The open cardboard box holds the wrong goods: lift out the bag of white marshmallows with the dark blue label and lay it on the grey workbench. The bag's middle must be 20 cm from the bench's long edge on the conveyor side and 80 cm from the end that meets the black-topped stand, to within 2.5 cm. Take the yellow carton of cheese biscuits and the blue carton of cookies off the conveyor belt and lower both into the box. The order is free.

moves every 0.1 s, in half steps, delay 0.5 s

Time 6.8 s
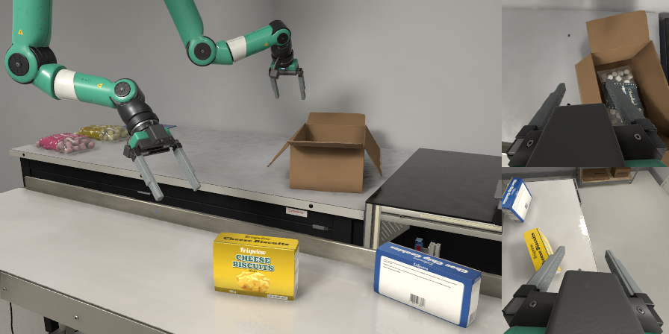C515 R471574479549571449428500431080e387512521 L539550658519583552594500466080e473509612

B540494511
B530496508
B519497505
B509499502
hold
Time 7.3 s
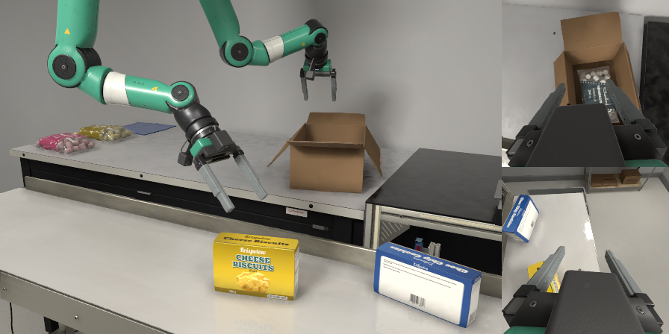C515 R503574464552571452432500427080e416512502 L561550647516583553596500472080e496509598

hold
hold
hold
hold
R500502500 L500502500
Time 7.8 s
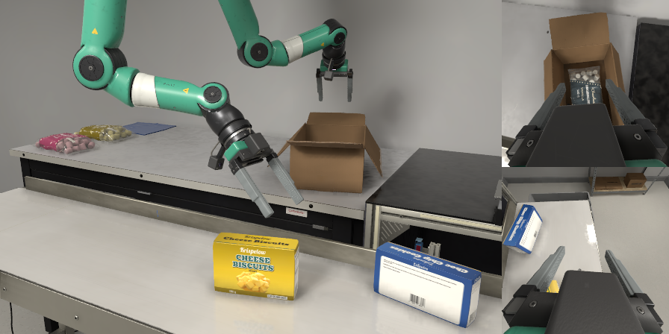C515 R515574459552571453433500425080e425512497 L569550643515583554597500474080e503509594

R500512500e500512500 L500512500e500512500
R500528500e500530500 L500528500e500530500
R500546500e500546500 L500548500e500546500
R500560500e503552500 L500560500e498552499
R500562500e503552500 L500562500e498552499
R500560500e503552500 L500558500e498552499
R500552500e500552500 L500552500e500552500
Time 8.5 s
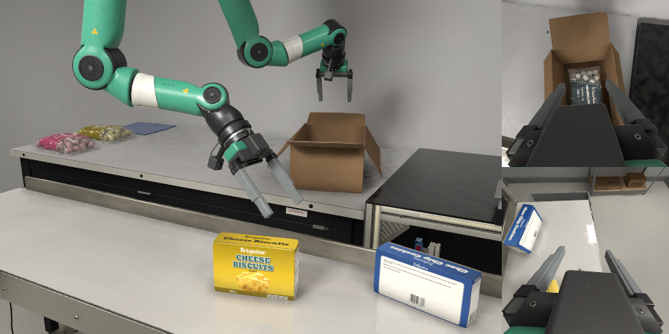C515 R515575459552571453433500425080e425513497 L569551644515583554597500474080e503511594

R500550500e500552500 L500550500e500552500
R500550500e500552500 L500550500e500552500
R500552500e500552500 L500550500e500552500
R500550500e500552500 L500550500e500552500
R500544500e497550500 L500544500e502550501
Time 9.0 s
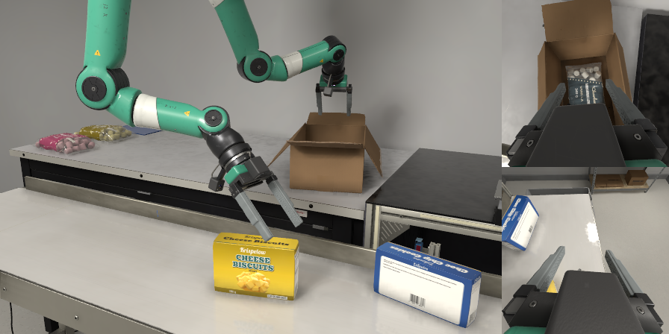C515 R515588459552571453433500425080e425525497 L569564644515583554597500474080e503522594

R500530500e497542500 L500532500e503542500
hold
R500504500
hold
hold
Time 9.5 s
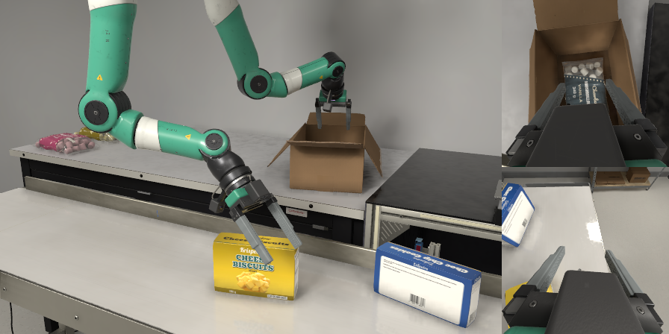C515 R515599459552571453433500425080e425536497 L569575644515583554597500474080e503534594

hold
L493524502497500500500
L487548503496498502500
L487572500492498504500
L492580494490498502500
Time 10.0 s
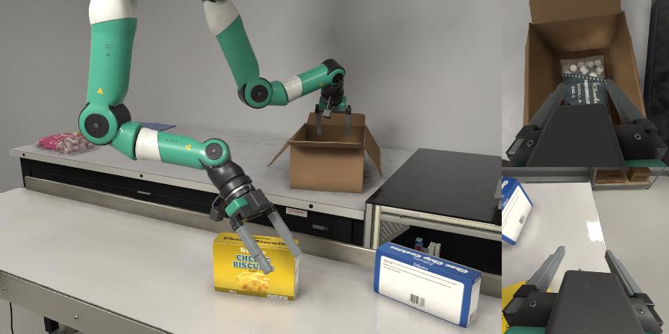C515 R515602459552571453433500425080e425539497 L569578644515583554597500474080e503537594

L496572492490500502500
L496558492
L497542495494500501500
L498532496
L500528497496500502500
L501528496496500502500
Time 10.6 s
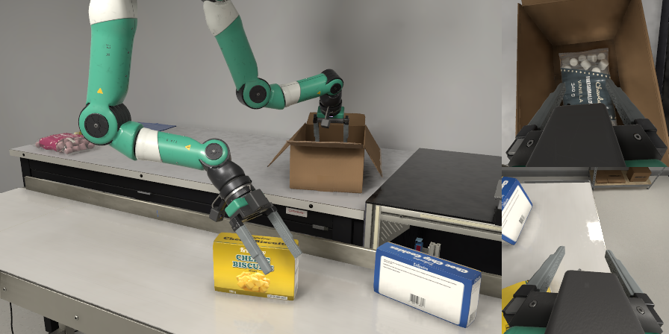C515 R515602459552571453433500425080e425539497 L567590643513586550597500475080e502537595

L501528496
L498528496496500499500
L497530495
L497532495494502501500
L498534493
